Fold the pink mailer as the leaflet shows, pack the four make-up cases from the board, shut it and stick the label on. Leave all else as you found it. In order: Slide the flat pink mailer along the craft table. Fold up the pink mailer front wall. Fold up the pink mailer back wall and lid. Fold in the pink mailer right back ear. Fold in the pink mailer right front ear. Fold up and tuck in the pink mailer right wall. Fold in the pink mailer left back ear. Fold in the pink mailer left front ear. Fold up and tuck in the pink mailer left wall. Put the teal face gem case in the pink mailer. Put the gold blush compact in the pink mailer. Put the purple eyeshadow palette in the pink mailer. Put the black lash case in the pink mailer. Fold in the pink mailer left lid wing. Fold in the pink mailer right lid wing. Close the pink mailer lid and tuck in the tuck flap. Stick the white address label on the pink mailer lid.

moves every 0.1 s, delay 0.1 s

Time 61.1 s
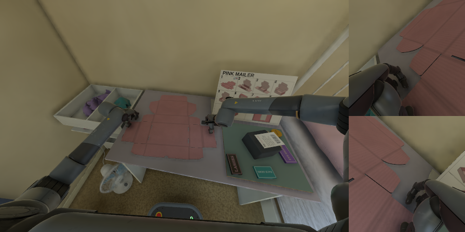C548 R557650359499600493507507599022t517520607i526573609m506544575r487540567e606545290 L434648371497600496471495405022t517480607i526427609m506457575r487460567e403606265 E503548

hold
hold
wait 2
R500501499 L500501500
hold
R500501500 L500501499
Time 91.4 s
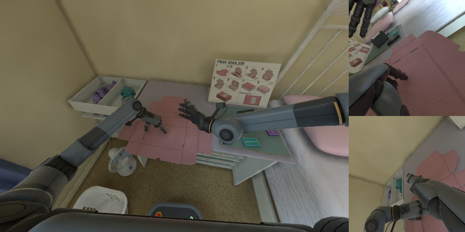C548 R501590336401493512507549587028t558603574i533643596m506653601r478644597e610528281 L473644352502600501400502503071t517513621i529394624m506456575r487460566e406599279 E503548

R513499526475534543500
R512500527471531542500e497544508
R508497525470527542500e499543503
R509498522469525541500e499542499
R512504519469524541500e499541496
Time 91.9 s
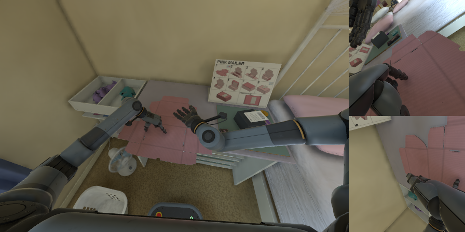C548 R508586353450453573490587549028t558603574i533643596m506653601r478644597e610551286 L473644352502600501400502503071t516513621i529394624m506456575r487459566e406599279 E503548

R516511515469524540500e499541493
R520516510469524539500e500540489
R522521504469524538500e500539485
R522524499469525537500e499538482
R522526494469525535500e499535480
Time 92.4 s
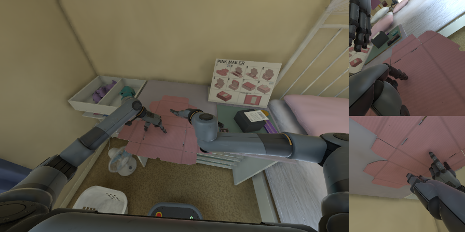C548 R521595360515494599439578514028t558603574i533643596m506653601r478644597e610571281 L473643352502600501400502503071t516513621i529394624m506456575r487459566e406599279 E503548

R521528488470524533500e499533478
R519527484471523531500e499531476
R518524481472522529500e499528474
R516521478473521527500e498525474
R515519476474520525500e498523473
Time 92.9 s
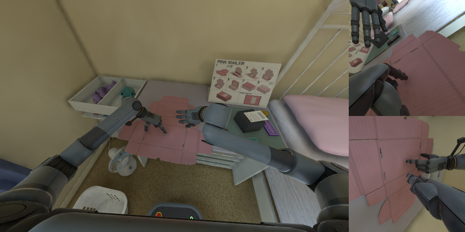C548 R533612351537560571409538516028t558603574i533643596m506653601r478644597e609589269 L473644352502600501400502503071t516513621i529394624m506456575r487460566e406599279 E503548

R513516476476519522500e498520474
R512513476478517520500e498517475
R511509477480516519500e498515475
R511507478482514516500e498512477
R509505480484512514500e498510479
